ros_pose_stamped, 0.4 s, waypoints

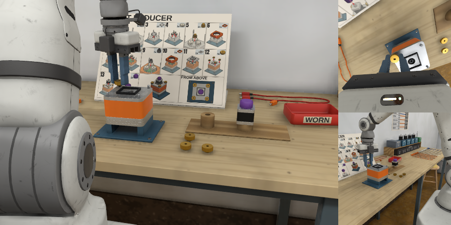R 539 87 122, 0 -1 -100, -36 -93 1, 24. Base. Camera -222 -220 334, 91 21 -35, 22 -97 -1
pose: {position: {x: 0.5394, y: 0.0869, z: 0.1216}, orientation: {x: 0.983, y: -0.183, z: 0.003, w: 0.004}}
gripper: {position: 0.0236}
base: {forward: 0.0000, left: 0.0000, turn_left: 0.000}

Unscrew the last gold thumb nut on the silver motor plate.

pose: {position: {x: 0.5396, y: 0.0873, z: 0.1214}, orientation: {x: 0.998, y: -0.068, z: 0.002, w: 0.001}}
gripper: {position: 0.0188}
